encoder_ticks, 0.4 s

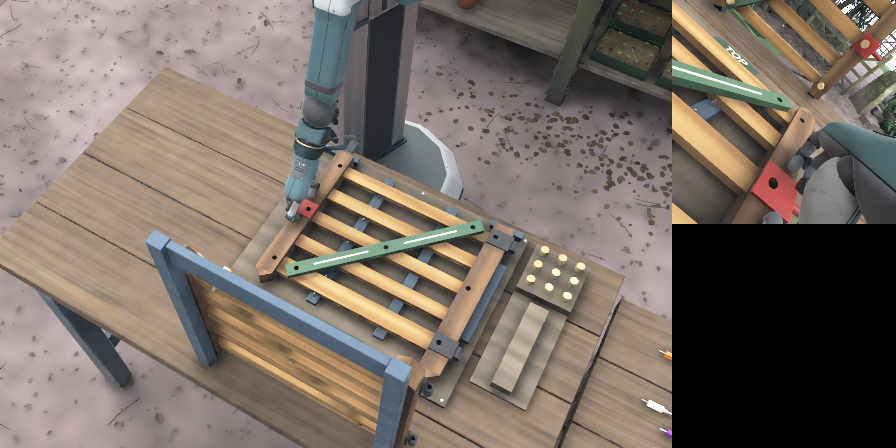R joints 66 61 99 -16 3, 314 -531 47, 3 1 -100, 37 -93 0, 30, tips 16 16 107, 16 79 108, 6 43 74. Torso joints 797. Base. Camera 1055 -1014 1397, -42 32 -85, 62 79 0
2800,2739,3171,1861,2078,30,16,16,107,16,79,108,6,43,74,797,0,0,2048

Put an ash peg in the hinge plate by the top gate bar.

2800,2682,3200,1887,2078,31,16,15,108,16,79,108,6,43,74,797,0,0,2048
